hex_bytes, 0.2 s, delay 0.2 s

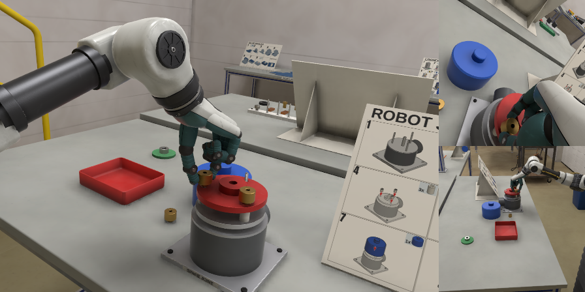R -7 234 524, 0 100 0, 77 0 64, 10, tips 15 29 124, 15 63 125, 7 44 69, -10 40 61, -21 39 55. Base. Camera 387, 3 33 94, 100 -8 0

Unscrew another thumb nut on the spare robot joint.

7F37F88038087FE431FFF8008008008007FF7FB8018077EF80180C7F4800800800800800800
